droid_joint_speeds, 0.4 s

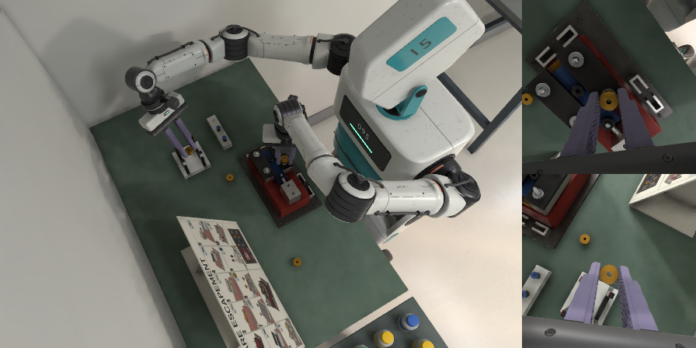R joints 89 41 -71 56 107 -106 -90, 545 -269 1002, -16 43 -89, 94 35 0, 25. L joints 116 -11 -103 94 -64 72 157, 297 -125 947, 0 0 -100, -85 52 0, 25. Torso joints 338. Base. Camera 632 372 2118, -19 -38 -91, -88 48 -1

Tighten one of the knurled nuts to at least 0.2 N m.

[0.00, 0.00, 0.00, 0.00, 0.00, 0.00, 0.00, 1.00, -0.02, 0.00, 0.01, 0.00, -0.03, 0.01, -0.16, 1.00, 0.000, 0.000, 0.000, 0.000]
